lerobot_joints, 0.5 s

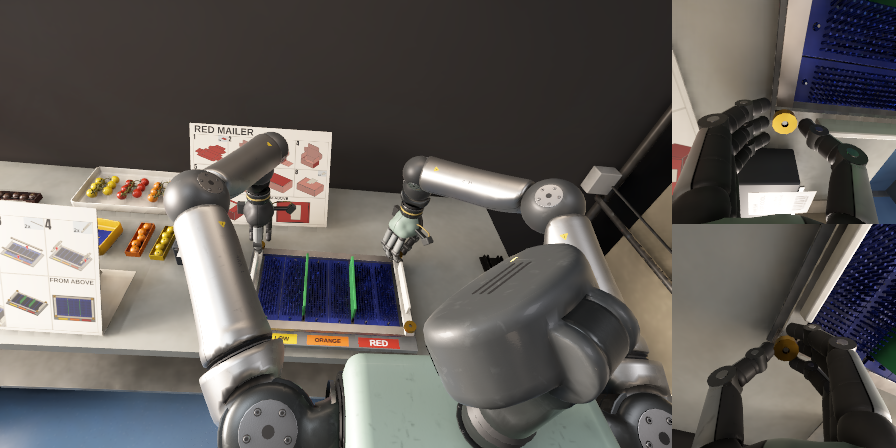R joints 113 2 -130 66 -65 40 32, 628 -66 44, -7 0 -100, -51 86 3, 24, tips 0 -19 145, 23 12 146, 0 22 148, -23 12 146. L joints 112 29 -129 64 -77 31 123, 633 331 48, -8 0 -100, -100 -4 8, 34, tips 0 26 145, 23 -24 147, 0 -25 147, -23 -23 146. Torso joints 671. Base. Camera -83 214 806, 73 -9 -68, -2 -99 11
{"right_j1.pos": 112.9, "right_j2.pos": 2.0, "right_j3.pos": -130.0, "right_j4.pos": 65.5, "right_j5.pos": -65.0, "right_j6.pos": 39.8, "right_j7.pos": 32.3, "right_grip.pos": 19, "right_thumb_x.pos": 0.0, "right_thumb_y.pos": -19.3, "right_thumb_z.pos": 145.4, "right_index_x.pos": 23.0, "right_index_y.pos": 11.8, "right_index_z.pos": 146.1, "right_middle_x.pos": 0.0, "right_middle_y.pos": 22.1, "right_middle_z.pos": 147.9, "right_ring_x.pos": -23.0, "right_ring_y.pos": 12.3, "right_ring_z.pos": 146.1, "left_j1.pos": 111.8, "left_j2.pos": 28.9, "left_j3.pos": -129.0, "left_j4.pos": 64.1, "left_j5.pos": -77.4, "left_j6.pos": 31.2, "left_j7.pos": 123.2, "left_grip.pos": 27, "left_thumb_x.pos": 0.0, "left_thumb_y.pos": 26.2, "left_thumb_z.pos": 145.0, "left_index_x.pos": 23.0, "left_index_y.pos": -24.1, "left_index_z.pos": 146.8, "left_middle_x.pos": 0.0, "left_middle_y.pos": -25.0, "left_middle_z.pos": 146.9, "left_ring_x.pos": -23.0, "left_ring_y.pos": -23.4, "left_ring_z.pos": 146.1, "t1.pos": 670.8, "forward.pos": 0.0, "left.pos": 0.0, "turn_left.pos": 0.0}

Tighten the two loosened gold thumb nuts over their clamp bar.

{"right_j1.pos": 112.9, "right_j2.pos": 2.1, "right_j3.pos": -130.0, "right_j4.pos": 65.5, "right_j5.pos": -65.0, "right_j6.pos": 39.8, "right_j7.pos": 32.2, "right_grip.pos": 7, "right_thumb_x.pos": 0.0, "right_thumb_y.pos": -16.8, "right_thumb_z.pos": 144.4, "right_index_x.pos": 23.0, "right_index_y.pos": 12.1, "right_index_z.pos": 146.3, "right_middle_x.pos": 0.0, "right_middle_y.pos": 14.6, "right_middle_z.pos": 145.9, "right_ring_x.pos": -23.0, "right_ring_y.pos": 13.3, "right_ring_z.pos": 146.1, "left_j1.pos": 108.9, "left_j2.pos": 29.9, "left_j3.pos": -123.5, "left_j4.pos": 62.3, "left_j5.pos": -81.1, "left_j6.pos": 27.3, "left_j7.pos": 162.2, "left_grip.pos": 26, "left_thumb_x.pos": 0.0, "left_thumb_y.pos": 26.6, "left_thumb_z.pos": 144.6, "left_index_x.pos": 23.0, "left_index_y.pos": -23.9, "left_index_z.pos": 146.5, "left_middle_x.pos": 0.0, "left_middle_y.pos": -24.1, "left_middle_z.pos": 146.9, "left_ring_x.pos": -23.0, "left_ring_y.pos": -23.3, "left_ring_z.pos": 146.3, "t1.pos": 670.8, "forward.pos": 0.0, "left.pos": 0.0, "turn_left.pos": 0.0}
